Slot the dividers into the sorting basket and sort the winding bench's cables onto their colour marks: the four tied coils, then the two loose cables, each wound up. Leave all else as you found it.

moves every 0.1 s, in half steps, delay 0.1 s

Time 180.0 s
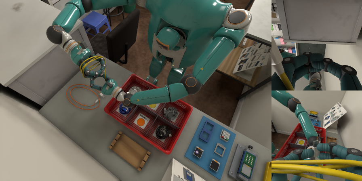C563 R462628337573547450455477414007t500486629i512508629m488512632e431612439 L441654351419486556443500418000t500499625i512504628m488504628e559638326

hold
hold
hold
hold
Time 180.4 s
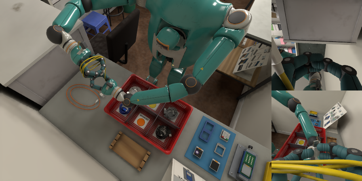C563 R462628337573547450455477414007t500486629i512508629m488512632e431612439 L441654351419486556443500418000t500499625i512504628m488504628e559638326

hold
hold
hold
hold
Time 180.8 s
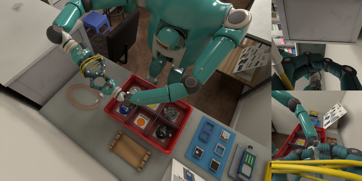C563 R462628337573547450455477414007t500486629i512508629m488512632e431612439 L441654351419486556443500418000t500499625i512504628m488504628e559638326

hold
L501500499t500489492i500510493m500511492
L503500497t500500504i500497506m500497505
L504502496t500530519i500463519m500463519
L507502496t500556521i500445520m500445520
L510502496t500556517i500439514m500439514
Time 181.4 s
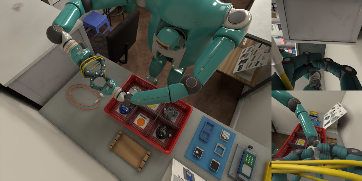C563 R462628337573547450455477414007t500486629i512509629m488512632e431612439 L442654350419486556443500418000t500501630i512501633m488500633e560639326

L514502492t500545504i500457502m500457502
L530506479t500522498i500478497m500478497
L550508465m500491498
L571512449
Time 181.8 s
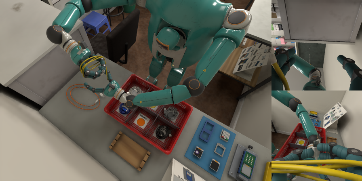C563 R461628337573547450455477414007t500486629i512509629m488512632e431612439 L445655348419486556443500418102t500560646i512441647m488441648e564639323

L585516441
L591516441e579494458
R503498497 L589510445
R520486486 L595504448499502499500
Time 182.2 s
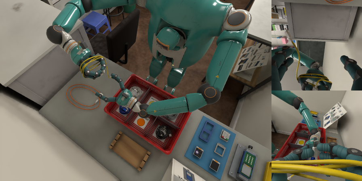C563 R462628337573547450455477414007t500486629i512509629m488512632e431613439 L462658336418486556443500417109t500564645i512437646m488438647e580639314

R543476472e503484477 L601498448497502494500
R561472468503502500500e504480473 L601492451496500496500
R571476469504504499500e506484472 L596490452496500496500
R575486473506504497500e506488472 L595490454497502494500
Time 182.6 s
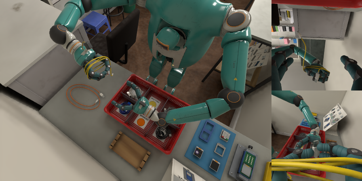C563 R469624332573547450455477414007t500486629i512509629m488512632e432610435 L483658325418489556444500417109t500564645i512437646m488437647e599635306

R578492476507504496500e506488472 L596490455497502494500
R579498475507504496500e509490469 L596492455496502496500
R581496473507506496500e510488465 L598492454496502496500
R581498473507506496500e513486462 L596494452496500496500
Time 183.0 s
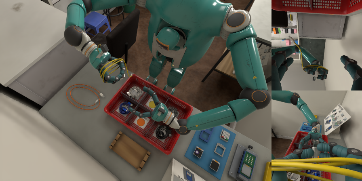C563 R486622326572548450452483414007t500486629i512508629m488512632e433607428 L504656315418494557443500418109t500564645i512437646m488437647e616627304

R581502476508504497500e513484459 L598498451497500494500
R582496478507504496500e517480458 L596492449496502496500
R584498479507506496500 L596494452497502494500
R581494479507506496500 L598492454497500494500
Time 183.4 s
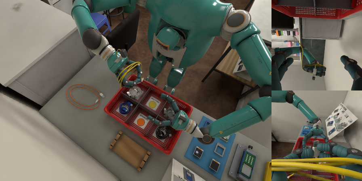C563 R504622321572549450448489415007t500486629i512509629m488512632e437604420 L525655305418499557443499418109t500564645i512437646m488437647e630620305

R579496478508504497500 L598494454497500494500
R579498478507504496500 L595494454496500496500e535476510
R579500478507506496500 L594494452496502496500
R567500482506504497500 L591494455496502496500
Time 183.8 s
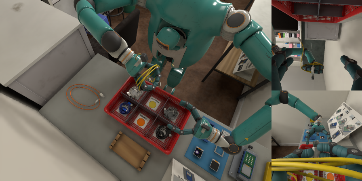C563 R521621316572549450445496416007t500486629i512509629m488512632e442599409 L546653295418504556444500417109t500564645i512437646m488437647e640614308

R550498487504502499500e524476470 L584494459496500496500
R524500493 L567496468
R507500499 L548496478500500497500
L523500489
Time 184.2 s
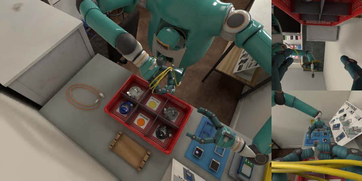C563 R532621313571550451443499418007t500486629i512509629m488512632e447595403 L564652286418508556443499418109t500564645i512437646m488437647e645612310

hold
L500500500
hold
hold
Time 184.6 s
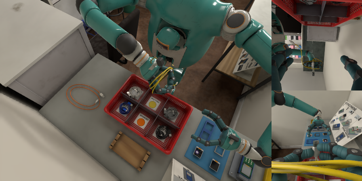C563 R532621313571550451443499418007t500486629i512509629m488512632e447595403 L567652284418508557443500418109t500564645i512437646m488437647e646612310

hold
hold
hold
hold
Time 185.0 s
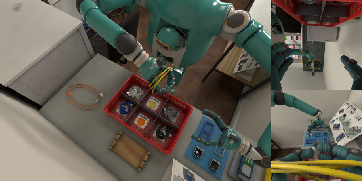C563 R532621313571550451443499418007t500486629i512509629m488512632e447595403 L567652284418508557443500418109t500564645i512437646m488437647e646612310

hold
hold
hold
hold
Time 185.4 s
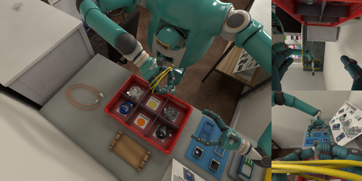C563 R532621313571550451443499418007t500486629i512509629m488512632e447595403 L567652284418508557443500418109t500564645i512437646m488437647e646612310

hold
hold
hold
hold
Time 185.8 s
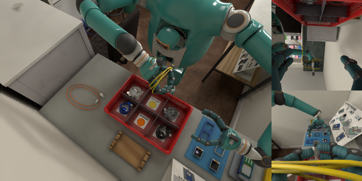C563 R532621313571550451443499418007t500486629i512509629m488512632e447595403 L567652284418508557443500418109t500564645i512437646m488437647e646612310

hold
hold
hold
hold
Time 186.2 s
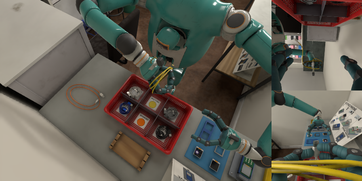C563 R532621313571550451443499418007t500486629i512509629m488512632e447595403 L567652284418508557443500418109t500564645i512437646m488437647e646612310

hold
hold
hold
hold
R489522489
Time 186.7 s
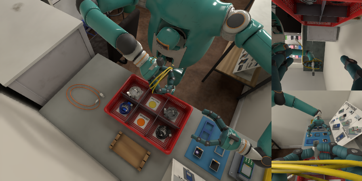C563 R532621313571550451443499418007t500486629i512509629m488512632e447595403 L567652284418508557443500418109t500564645i512437646m488437647e646612310

R477544480
R472558477
R473556479
R475558480503500503500
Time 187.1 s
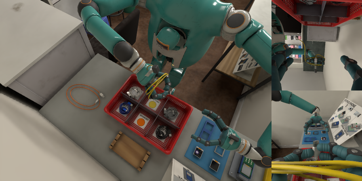C563 R528629310571550451443499418007t500486629i512509629m488512632e447602402 L567652284418508557443500418109t500564645i512437646m488437647e645612310

R475560483504500504500
R477560483506498509500e509520489
R479562484508496514500
R480560486510496516500
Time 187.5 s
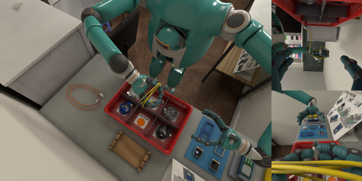C563 R522643305570555453444500417007t500486629i512509629m488512632e449610399 L567652284418508557443500418109t500564645i512437646m488437647e646612310

R482560490510496516500
R482554490508498514500
R484542490507498513500
R492524494504498507500
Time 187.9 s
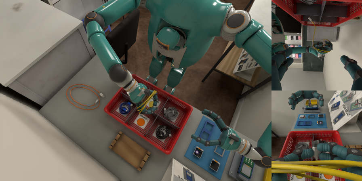C563 R519654303565564459447500415007t500486629i512509629m488512632e451612396 L567652284418508557443500418109t500564645i512437646m488437647e646612310

hold
hold
hold
hold
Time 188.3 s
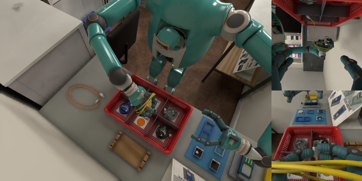C563 R518658303563566460447500415007t500486629i512509629m488512632e452612395 L567652284418508557443500418109t500564645i512437646m488437647e646612310

hold
hold
hold
hold
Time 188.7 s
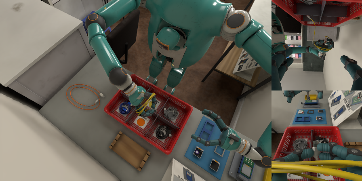C563 R518658303563566460447499415007t500486629i512509629m488512632e452612395 L567652284418508557443500418109t500564645i512437646m488437647e646612310

hold
hold
hold
R493516516507490516500
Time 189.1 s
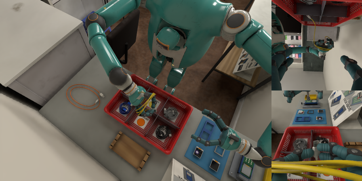C563 R518658303563566460447499415007t500486629i512509629m488512632e452612395 L567652284418508557443500418109t500564645i512437646m488437647e646612310

R484532532514482528500
R483540540515476535500e513464484
R486542542517476537500
R491542542517476540500
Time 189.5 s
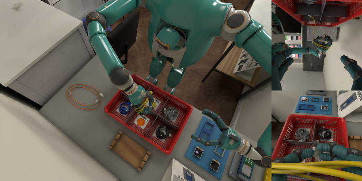C563 R515664309555579473457498410007t500486629i512508629m488512632e454608393 L567652284418508557443500418109t500564645i512437646m488437647e646612310

R498542544517478540500
R508542545514480540500
R518542547513484538500
R525542545511494537500
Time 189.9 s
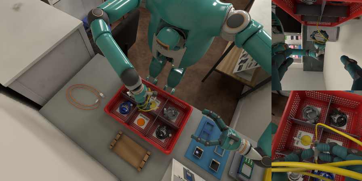C563 R514674320529595491475499403007t500486629i512508629m488512632e461600387 L567652284418508557443500418109t500564645i512437646m488437647e646612310

R531544540511506534500
R531542528510528527500e552480468
R530538516508550520500e552488470
R523532509507562513500e543496478
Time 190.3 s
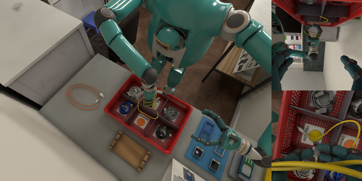C563 R519683327509600497468500405007t500486629i512508629m488512632e469597382 L567652284418508557443500418109t500564645i512437646m488437647e646612310

R518530504504568507500e533504482
R511524500501568504500e524504487
R507520499503568503500e520504489
R504518499501568501500e516504493
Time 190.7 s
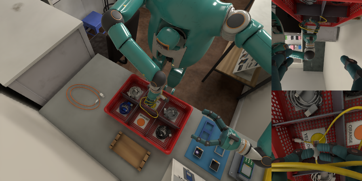C563 R523689328501600499424500435007t500486629i512508629m488512632e477597377 L567652284418508557443500418109t500564645i512437646m488437647e646612310

R503518500500566500500e509504494
R500514500500556500500e506500497
R500514500500544500500
R499506499500526500500
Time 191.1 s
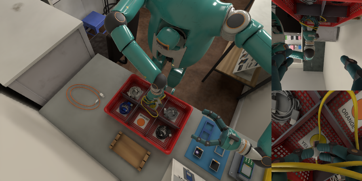C563 R524693328500600500403500475007t500486629i512508629m488512632e479598376 L567652284418508557443500418109t500564645i512437646m488437647e646612310

hold
hold
hold
hold
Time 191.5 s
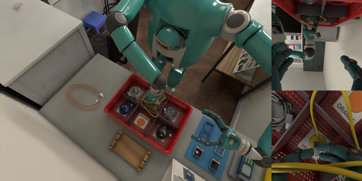C563 R523694328500600500402500482007t500486629i512508629m488512632e479598376 L567652284418508557443500418109t500564645i512437646m488437647e646612310

hold
R501500501
hold
hold
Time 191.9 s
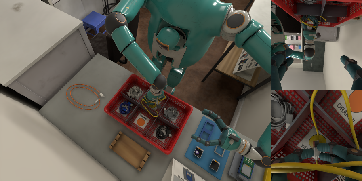C563 R523694328500600500402500482007t500486629i512508629m488512632e479598376 L567652284418508557443500418109t500564645i512437646m488437647e646612310

hold
R500498500500518500500
R500498503500538500500
R500498503500546500500
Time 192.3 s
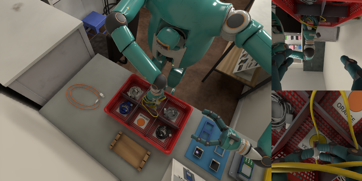C563 R524693328500600500400500491007t500486629i512508629m488512632e479598376 L567652284418508557443500418109t500564645i512437646m488437647e646612310

R500498503500550500500
R500496503500550500500e504486501
R499498504500550500500
R499498504500550500500
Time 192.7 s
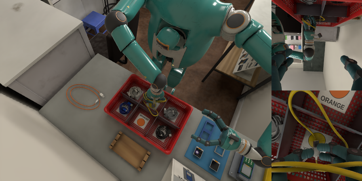C563 R523693329500600500403500523007t500486629i512508629m488512632e480596376 L567652284418508557443500418109t500564645i512437646m488437647e646612310

R500502506500550500500e511478497
R503500506500546500500e555434490
R501502504500542500500e593412489
R499498499499544501500e603422493
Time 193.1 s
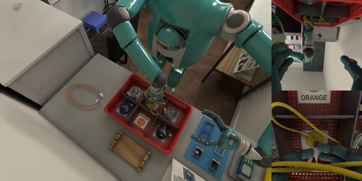C563 R524693330500600500417500556007t500486629i512508629m488512632e485590375 L567652284418508557443500418109t500564645i512437646m488437647e646612310

R499500501500548500500e595448496
R499502501500546500500
R499500501500538500500
R500502503500524500500
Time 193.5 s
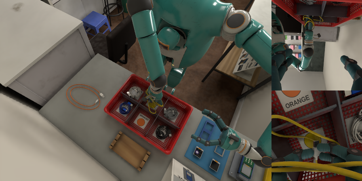C563 R523693330499600499441500580007t500486629i512508629m488512632e505577374 L567652284418508557443500418109t500564645i512437646m488437647e646612310

R501500501500510500500
hold
R500500500
hold
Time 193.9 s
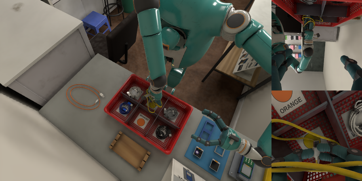C563 R523693330499600499450500587007t500486629i512508629m488512632e509576374 L567652284418508557443500418109t500564645i512437646m488437647e646612310

hold
hold
R503502497t500504498i500498500m500495497
R504502496t500502499i500501501m500497498
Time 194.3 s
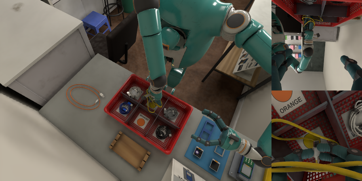C563 R523694330499600499450500586007t500486629i512508629m488512632e509576374 L567652284418508557443500418109t500564645i512437646m488437647e646612310

R506502494t500499500i500505501m500501498
R506502494t500497501i500508502m500504499
Ri500508501m500504499
Rt500496501i500507501m500504500
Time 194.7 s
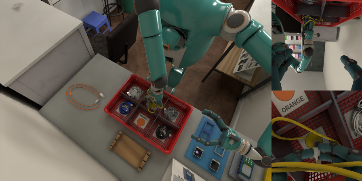C563 R524694329499600499450500586010t500485629i512512630m488513631e510577374 L567652284418508557443500418109t500564645i512437646m488437647e646612310

Ri500505500m500503500
Rt500497500m500503500
Ri500503500
hold
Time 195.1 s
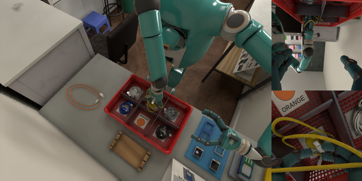C563 R524694329499600499450500586018t500482630i512517630m488517631e510577374 L567652284418508557443500418109t500564645i512437646m488437647e646612310

Ri500501500
Rm500499500
Rt500504502i500498502m500498502
Rt500515507i500495511m500495511
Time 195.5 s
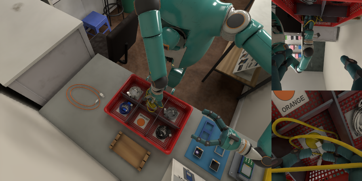C563 R524694329499600499450500586019t500482629i512518630m488518631e510577374 L567652284418508557443500418109t500564645i512437646m488437647e646612310

Rt500533509i500497520m500497520
Rt500546503i500497522m500498522
Rt500546493i500493514m500493514
R501504501
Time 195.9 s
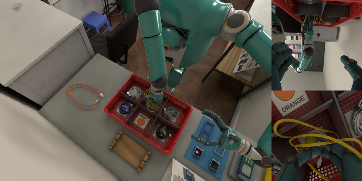C563 R524693329499600499450501587000t500513642i512519653m488516652e510576374 L567652284418508557443500418109t500564645i512437646m488437647e646612310

Rt500524485m500491501
R501518504t500520486
Rt500518487i500489499m500488499
Rm500486498
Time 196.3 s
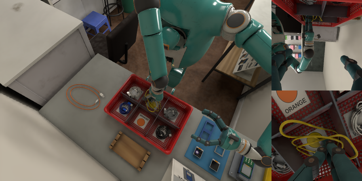C563 R524692328499600500450500587000t500520644i512522657m488520657e509576374 L567652284418508557443500418109t500564645i512437646m488437647e645612310

Rm500484497
Rt500517488i500490499m500483497
Rt500518487m500482496
Rt500517488i500492499m500481496
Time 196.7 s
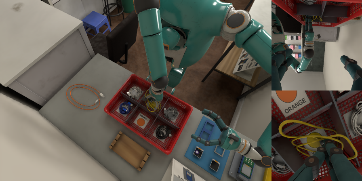C563 R524692329499600500450499587000t500520644i512523658m488520657e509576374 L567652284418508557443500418109t500564645i512437646m488437647e645612310

Rt500519487i500490499m500479495
Rt500518488
Rt500519487i500491499m500478495
Rt500517489i500490499
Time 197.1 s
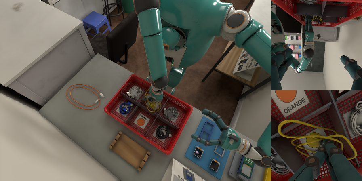C563 R524692329499600500450499587000t500520644i512524658m488519657e509576374 L567652284418508557443500418109t500564645i512437646m488437647e645612310

Rt500518488i500489499
Rt500516489m500477495
Rt500518488m500478495
Rt500516489m500477494
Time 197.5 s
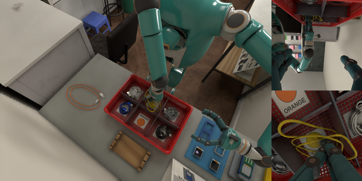C563 R524692329499600500450499587000t500520644i512523658m488519657e509576374 L567652284418508557443500418109t500564645i512437646m488437647e646612310

Rt500518487m500475493
Rt500517488m500474493
Rt500519487m500473492
Rt500518488m500472492
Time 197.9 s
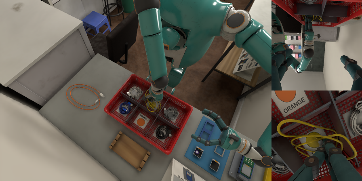C563 R524692329499600500450499587000t500519644i512523658m488517657e509576374 L567652285418508557443500418109t500564645i512437646m488437647e646612310

Rt500519487m500478494
Rt500517488m500481495
Rt500518488m500482495
Rt500517489
